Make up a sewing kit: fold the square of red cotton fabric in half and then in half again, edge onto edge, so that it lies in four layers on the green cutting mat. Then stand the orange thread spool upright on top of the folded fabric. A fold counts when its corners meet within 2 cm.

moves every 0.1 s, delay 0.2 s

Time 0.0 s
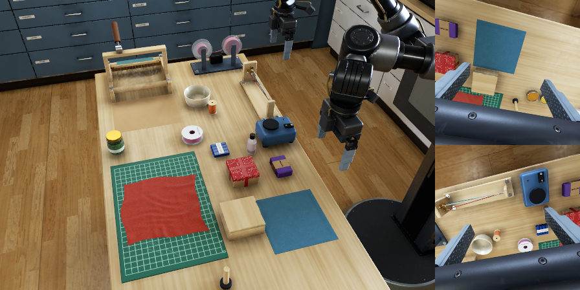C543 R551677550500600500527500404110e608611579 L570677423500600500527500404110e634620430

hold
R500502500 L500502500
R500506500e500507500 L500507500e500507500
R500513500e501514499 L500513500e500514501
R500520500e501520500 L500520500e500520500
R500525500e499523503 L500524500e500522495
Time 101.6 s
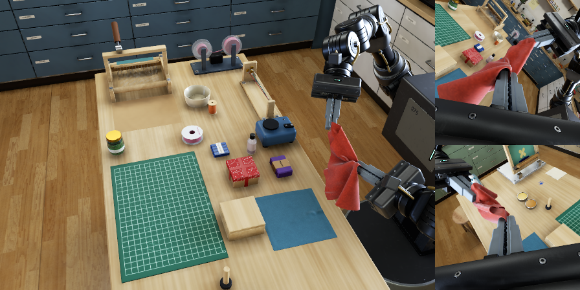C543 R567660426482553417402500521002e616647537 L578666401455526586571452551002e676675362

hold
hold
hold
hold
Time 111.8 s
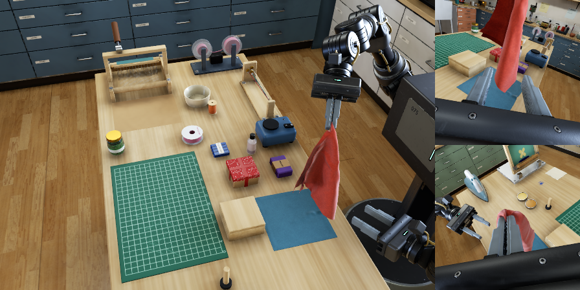C543 R567660426482553417402500521002e615647537 L589707399435514575576500565045e701703348

hold
hold
hold
hold
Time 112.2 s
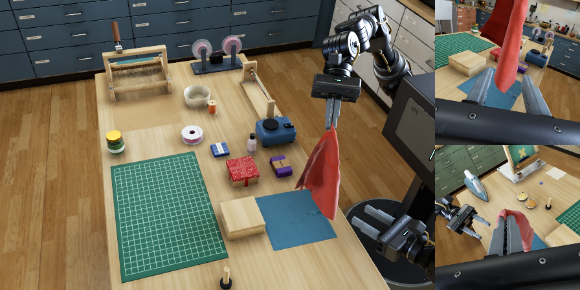C543 R567660426482553417402500521002e615647537 L589707399435514575576500565045e701703348

hold
hold
hold
hold
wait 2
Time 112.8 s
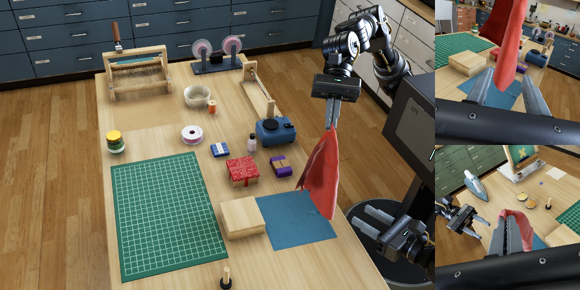C543 R567660426482553417402500521002e615647537 L589707399435514575576500565045e701703348

hold
hold
hold
hold
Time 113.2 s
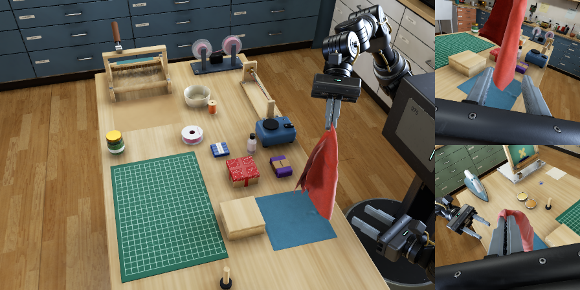C543 R567660426482553417402500521002e615647537 L589707399435514575576500565045e701703348

hold
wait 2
R500500506500495500500 L495499503501505501497
R500500513500489500500 L488497506503509502500
R498500522500481499500 L479496510505515503500
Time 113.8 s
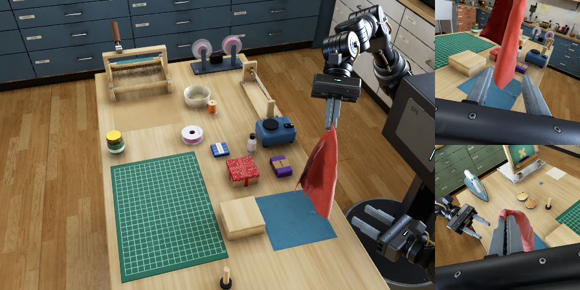C543 R567660426482553417402500521002e615647538 L589707399436514575576500565045e700702348

R497500528500475499500 L474494513506520504497
R498500531500472500500 L472494514507522504500
R499500530500472500500 L473495513508521503497
R500500525500477500500 L479496510507517502500
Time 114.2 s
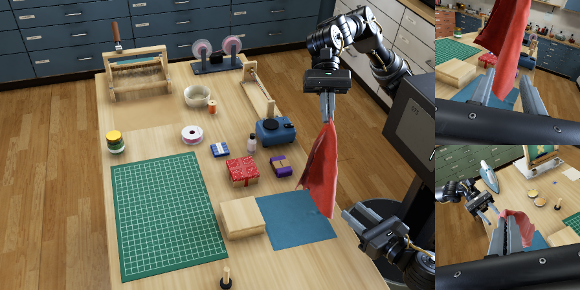C543 R566660436506553416400500493002e605654543 L580705403455506589589500545039e679703351

R500501518500483500500 L485498507505513502497
R502500509500491500500 L493498504
L498499502502502501497
L501498500501500500500
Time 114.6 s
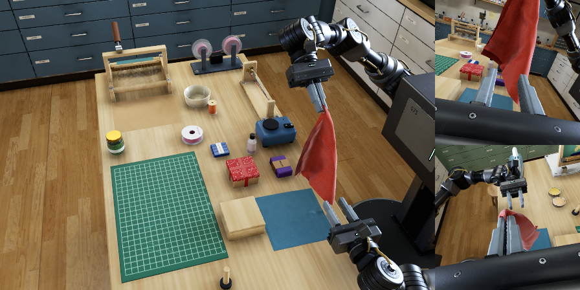C543 R565660445530553421407500464002e599662540 L572704407476497597597500524033e661712357

L501499500500500500496
hold
hold
hold
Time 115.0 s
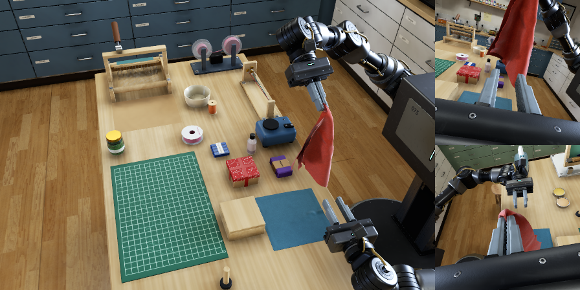C543 R566660445531553421407500463001e599662540 L572703407477497597597500523026e661712357

hold
L500500500
hold
hold
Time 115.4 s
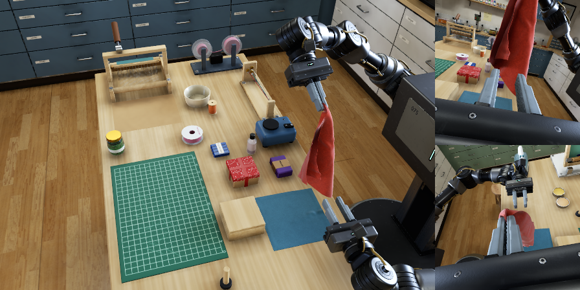C543 R566660445531553421407500464001e599662540 L572703407477497597597500523026e661712357

hold
hold
hold
hold
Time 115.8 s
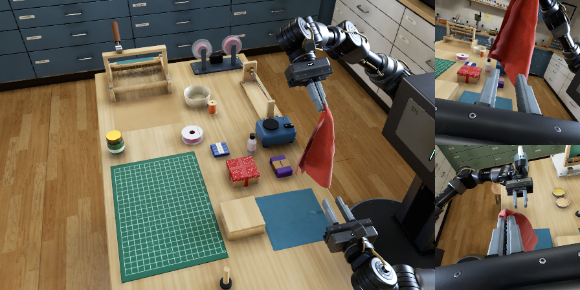C543 R566660445531553421407500464001e599662540 L572703407477497597597500524026e661712357

hold
hold
hold
hold
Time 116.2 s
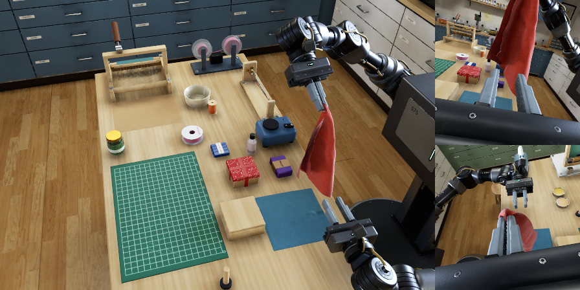C543 R566660445531553421407500464001e599662540 L572703407477497597597500524026e661712357

hold
hold
hold
hold
